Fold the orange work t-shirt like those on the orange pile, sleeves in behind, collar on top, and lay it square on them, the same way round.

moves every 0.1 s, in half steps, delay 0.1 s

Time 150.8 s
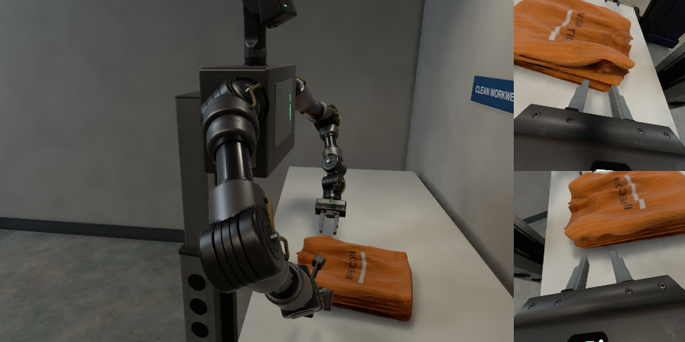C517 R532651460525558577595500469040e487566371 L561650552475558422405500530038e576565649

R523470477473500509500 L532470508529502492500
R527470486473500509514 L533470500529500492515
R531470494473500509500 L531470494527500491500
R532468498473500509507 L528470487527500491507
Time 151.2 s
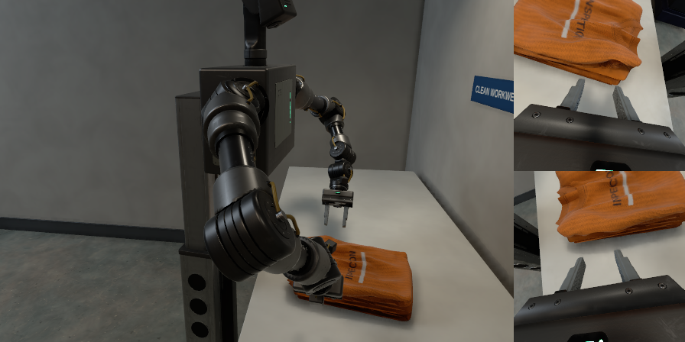C517 R536645455521573565595500469054e490559369 L568645553479573435405500530053e580558650

R532468502474500510500e571478507 L526468483526500493500
R533468503475498509507e583474512 L526466477526500493507
R535468505474498507500e590474518 L525468474526500493500
R533468506474500507507 L524468473526502493507
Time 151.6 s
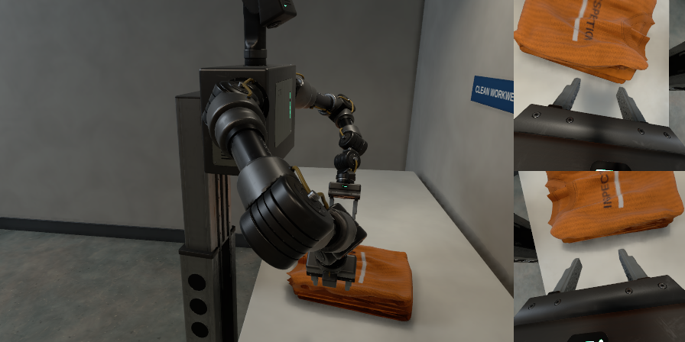C517 R543638455516584551595500469068e502555369 L573638549484585449405500530067e589554643

R534466509475500509500 L524468473525502494500
R534466509475500509507 L524466473523500493507
R534466509477500507500 L521468473523500493500
R531466509477500507507 L520466475523500493508
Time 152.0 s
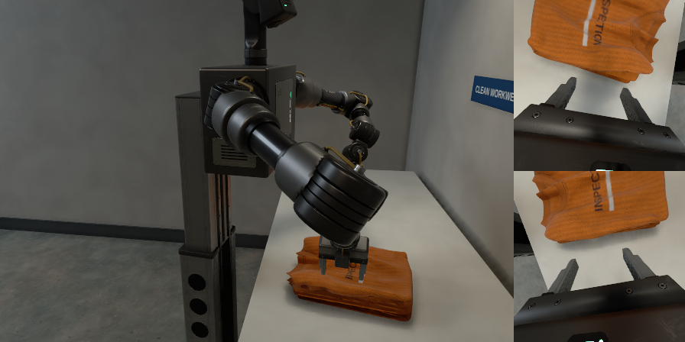C517 R549632457512592536595500469082e521549374 L578632544488592463405500531081e601550628

R529466508479500507500 L519466476523500493500
R529466508479500507507 L520464475522500495507
R530466511479500507500 L520466475521500493500
R530466511478500505507 L520466475521500493507
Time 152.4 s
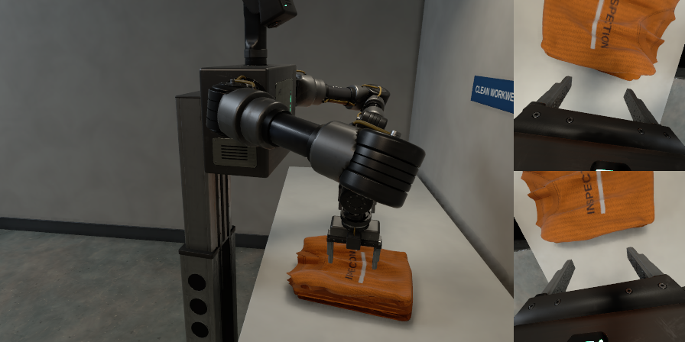C517 R556625458508597523595500469096e539540384 L582625539493597478405500531096e611541609

R530464514479500507500 L517466475521500493500
R527466514481500505507 L515464474519500495507e518444410
R526468513483500505500 L513468474517500495500
R523470513485498506500e544442560 L511470476515500497500e506432428
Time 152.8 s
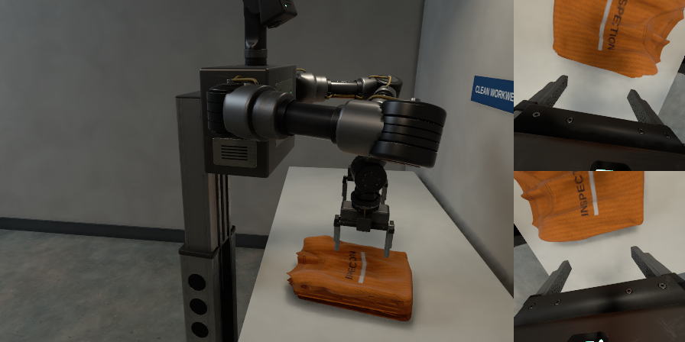C517 R561618461503599509595500469110e553530396 L585618534497600490405500530110e616531591

R520474511488498506500e535438553 L511476480512500497500e500438436
R517478511490500503500e527446547 L510478485511500496500e499456450
R512486507492500501500 L504486488507500498500e499474469
R506490505 L503490492e496480479
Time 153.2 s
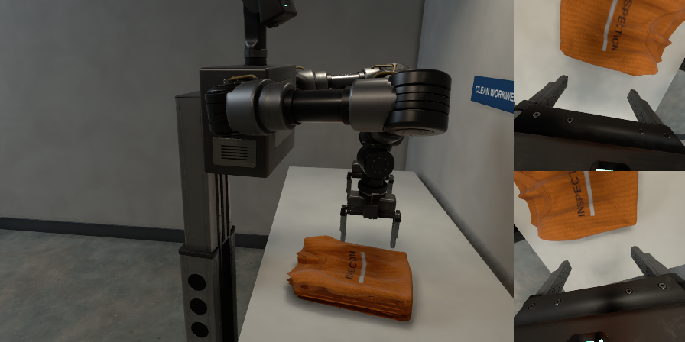C517 R565614462500600502595500469110e560519406 L587614530500600499405500530110e616520579

R503496502 L504494495503500500500e499486489
Le499496494
L498500499
hold
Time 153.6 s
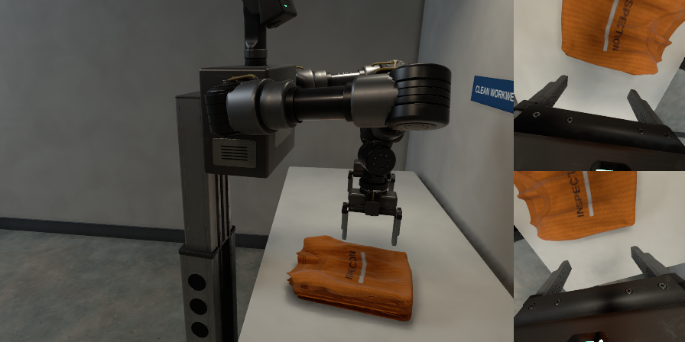C517 R566613463500600500595500470110e561517409 L588613529500600500405500530110e616518576

hold
R496502505503500500493 L496504499497500500493
R491508508503500500486 L488508496496500502486
R485516516507500498500 L479516491493500502500
R480524522510500497491 L470522489490500503479
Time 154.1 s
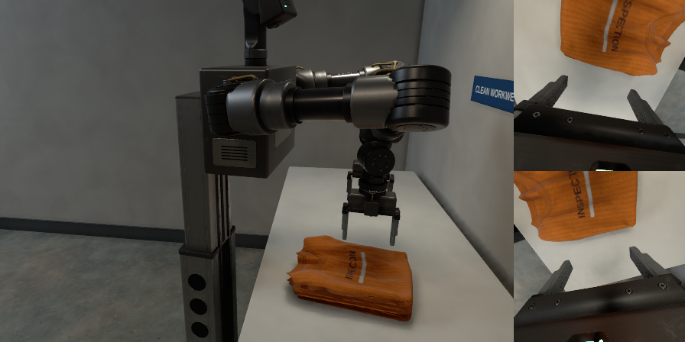C517 R565613464500600501595500469098e561518408 L586613529500600499405500530110e616519576

R475530529514500496500 L463528489488500503500
R472534532514500496493 L460530486486500504493
R471534533514500496500 L460534486486500504500
R471534533515500497493 L459534488486500504493
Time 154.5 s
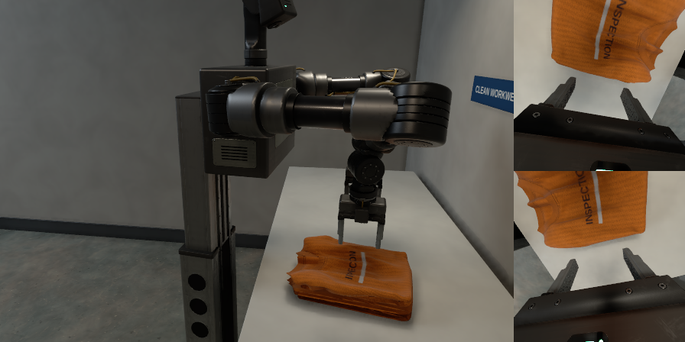C517 R561619469503600509595500470082e561526407 L580618527497600491405500530082e616526576

R473536534515500497500 L459534488486500504500
R473536534514500496493 L459534488486500504492e496548505
R474536533512500494500 L462536487486500504500
R474536533514500496492 L462536490488502503493
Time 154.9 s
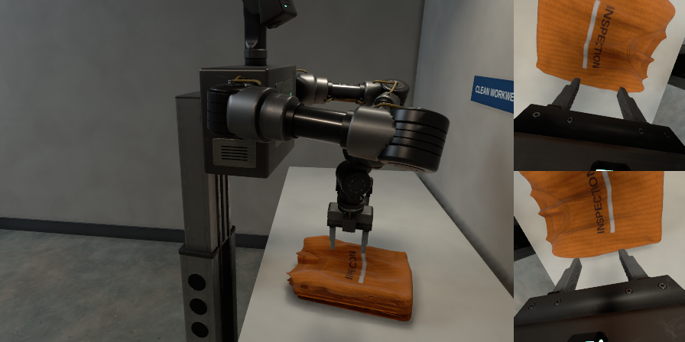C517 R556626476506598518595500470068e560536407 L572625524494598483405500530067e616536577

R475536534512500497500 L462536490488500503500
R475534534512500497500 L462536490488500503500
R476536537511500496500 L461536492486500504500
R475536539511502496500 L461536492486500504500
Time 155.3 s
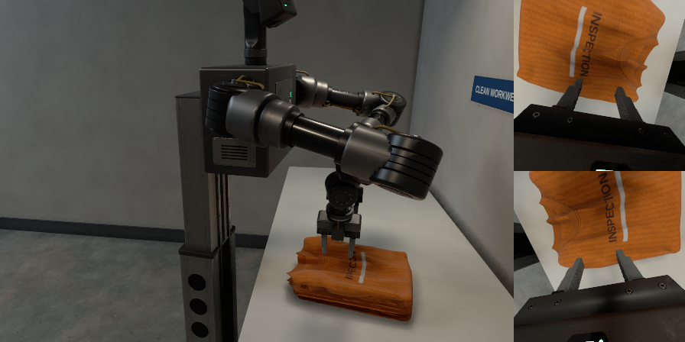C517 R551633482508596526595500470060e558548406 L564633522492596474405500531060e614547579

R476536540512500497500e480560502 L459536493488500503500
R476536540512500497500 L459538493488500503500
R478536534511500496500 L464540494489500504500
R479538529511500496500 L469542494490500503500
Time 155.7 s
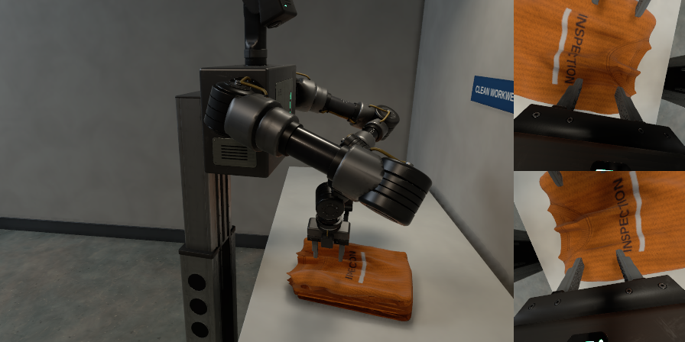C517 R547640490511594534595500469060e555560407 L556640521489594466405500531060e611560584

R484538523 L477540494492500501500
R489538517507500498500 L482538496493500502500
R493536512 L487536497
R493532505 L491532498496500502500
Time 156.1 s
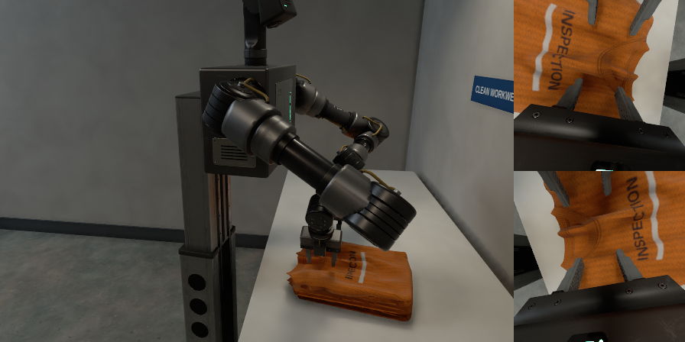C517 R543648495512591539595500469060e548571407 L551648520488591461405500531060e605572591

R495522503503500500500 L494522498
R497514500 L497514500
R498508499 L499506502
R498504496 L500504503
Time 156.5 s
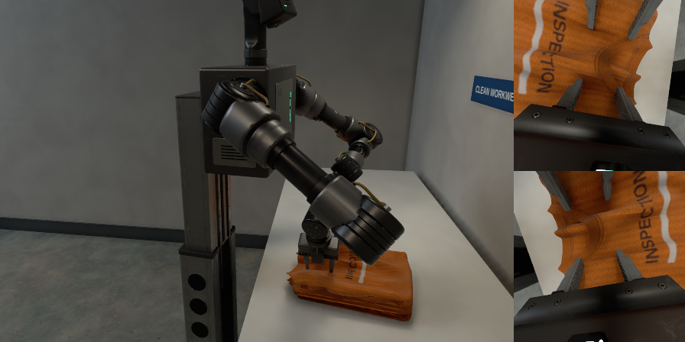C517 R543653496513591540595500469060e543576405 L550653520487591460405500531060e602577595

R498504493 L503502505e501496506
R497504490 L503504510e500496510
R496506486 L504504511
R495504483 L503504512
